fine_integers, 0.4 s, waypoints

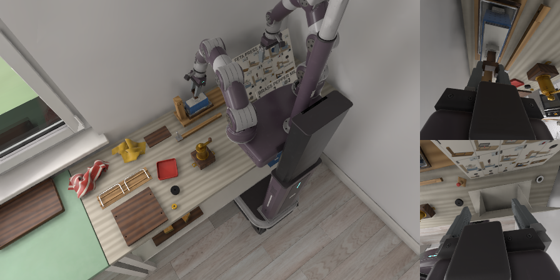R 352 -219 350, 0 0 -100, 0 -100 0, 94. L 520 160 176, 1 34 -94, -100 1 0, 33. Base. Camera -404 583 1345, 45 -23 -86, -56 -82 -7
35161,-21934,34990,-31410,-2,29,9400,51957,15986,17604,-20174,20436,3525,3315,0,0,0

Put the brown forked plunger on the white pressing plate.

35149,-21872,35002,-31413,-1,15,9400,51934,16096,17038,-20311,20352,3531,2131,-6,66,1
